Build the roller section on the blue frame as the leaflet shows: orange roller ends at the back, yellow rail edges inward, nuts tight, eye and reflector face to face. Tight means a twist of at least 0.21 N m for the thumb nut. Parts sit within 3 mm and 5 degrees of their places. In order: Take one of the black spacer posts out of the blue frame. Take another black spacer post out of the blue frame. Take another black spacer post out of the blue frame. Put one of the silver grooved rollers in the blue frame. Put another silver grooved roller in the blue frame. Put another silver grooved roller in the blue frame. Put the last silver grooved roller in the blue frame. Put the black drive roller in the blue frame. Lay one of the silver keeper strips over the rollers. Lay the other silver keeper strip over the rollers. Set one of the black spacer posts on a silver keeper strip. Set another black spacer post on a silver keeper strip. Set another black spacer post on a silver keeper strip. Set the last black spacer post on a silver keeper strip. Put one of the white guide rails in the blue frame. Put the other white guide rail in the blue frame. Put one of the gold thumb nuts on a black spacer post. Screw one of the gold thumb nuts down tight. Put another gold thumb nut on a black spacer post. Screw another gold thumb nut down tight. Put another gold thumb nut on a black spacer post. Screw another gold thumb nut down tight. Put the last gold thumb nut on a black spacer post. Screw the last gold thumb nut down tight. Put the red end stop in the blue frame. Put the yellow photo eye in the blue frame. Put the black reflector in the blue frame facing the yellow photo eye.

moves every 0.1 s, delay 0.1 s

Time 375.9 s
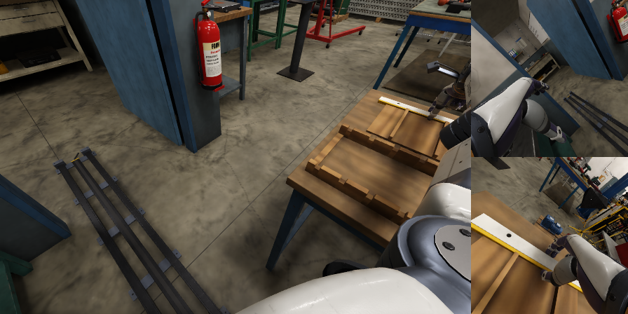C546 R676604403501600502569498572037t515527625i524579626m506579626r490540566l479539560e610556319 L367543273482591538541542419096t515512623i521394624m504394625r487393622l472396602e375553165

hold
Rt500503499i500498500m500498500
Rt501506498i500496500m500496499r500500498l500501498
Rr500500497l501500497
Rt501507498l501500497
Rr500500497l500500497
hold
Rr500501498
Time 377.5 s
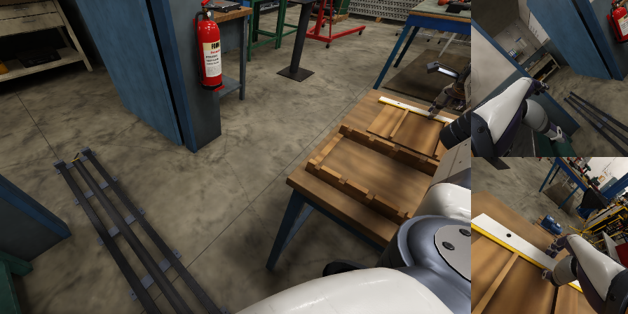C546 R676604403501600502569498572033t515529624i524577626m506577625r490541561l478540555e610556319 L367543273482591538541542419096t515512623i521394624m504394625r487393622l472396602e375553165

R501498500
R500497500
R500497500t500504499i500497499m500498500
R501497500t500503500m500498500r500501499
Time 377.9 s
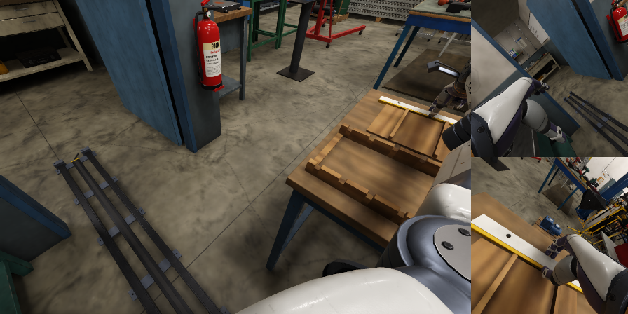C546 R677603404502600503569496572025t516535623i524575626m506575625r490541561l478540555e611556318 L367543273482591538541542419096t515512623i521394624m504394625r487393622l472396602e375553165

Rt500503500i500497500m500497500r500501498l500501499
Rt499497502i500496501m500496501r500499506l500499505
Rt499498502m500496501
Rt499499501i500495500m500496500
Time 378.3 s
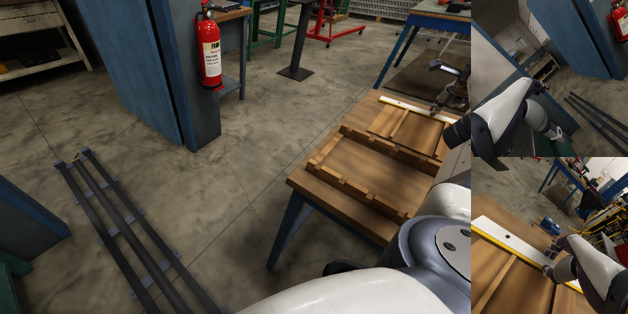C546 R677602404502600503569497572020t516537623i524572625m506572625r490541561l478540555e611555318 L367543273482591538541542419096t515512623i521394624m504394625r487393622l472396602e375553165

Rt500503500i500494500m500495500
Rt500504500i500494500m500495500
Ri500494500m500495500
Rt500503500i500494500m500495500
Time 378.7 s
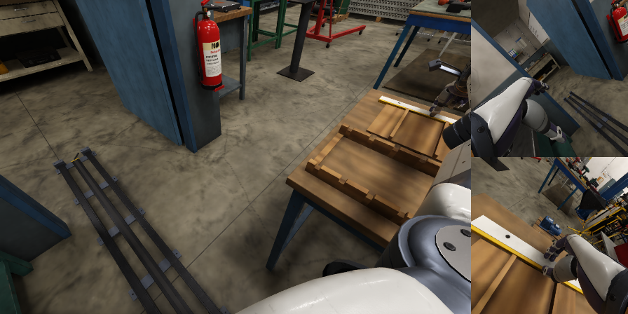C546 R677602404502600503569497572015t515536624i524566626m506567625r490540566l478539560e611555318 L367543273482591538541542419096t515512623i521394624m504394625r487393622l472396602e375553165

Rt500504500i500494500m500495500
Rt500504500i500494500m500495500
Ri500493500m500495500
Rt500499500i500497500m500497500
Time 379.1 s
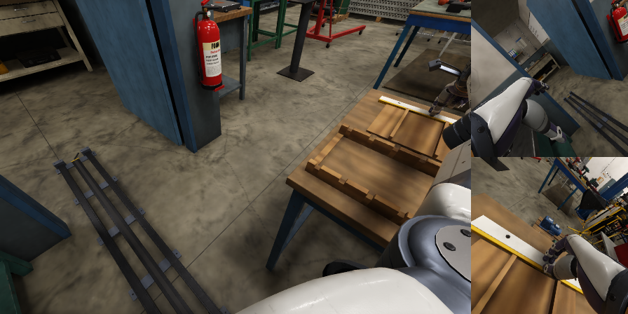C546 R677602404502600503569497572003t515541625i524558626m506561625r490540566l478539560e611556318 L367543273482591538541542419096t515512623i521394624m504394625r487393622l472396602e375553165

R500498500t499493500i500502499m500499500
R500497500t499495500i500501499m500498500
R500495499501500499500t500488500i500510500m500507500
R500495499t500496500i500504500m500502500
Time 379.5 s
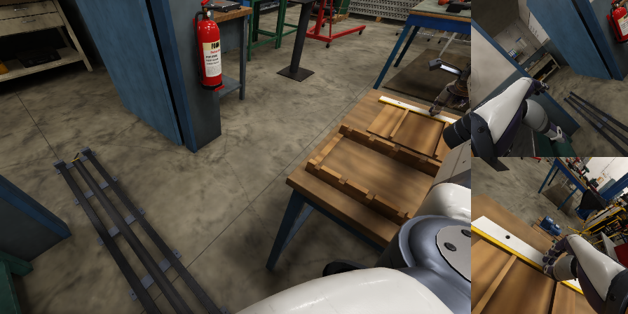C546 R677601404502600503569496572004t515538625i524556625m506558625r490540566l478539560e611555318 L367543273482591538541542419096t515512623i521394624m504394625r487393622l472396602e375553165

R501494499t500487500i500513500m500513500
R500493501t500493500i500508500m500508500
R500494502t500488500i500512500m500512500
R500495502t500487500i500513500m500513500
